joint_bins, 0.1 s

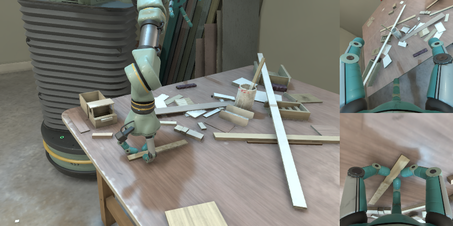R joints 85 22 132 67 -85 -61 162, 414 -591 -1, 0 0 -100, -61 79 0, 21, tips 0 -23 132, 16 9 132, -12 8 132. L joints 54 49 -49 136 -144 69 -89, 480 73 315, 55 -68 -48, -81 -57 -12, 142, tips 0 82 147, 71 -41 147, -71 -41 147. Torso joints 180. Camera 516 -1102 437, -6 87 -49, 99 11 8

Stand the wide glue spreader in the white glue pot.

128 128 128 129 128 128 128 9 128 128 128 128 128 128 128 128 128 128 128 128 128 128 128 128 255 128 128 128 128 128 128 128 128 128 128
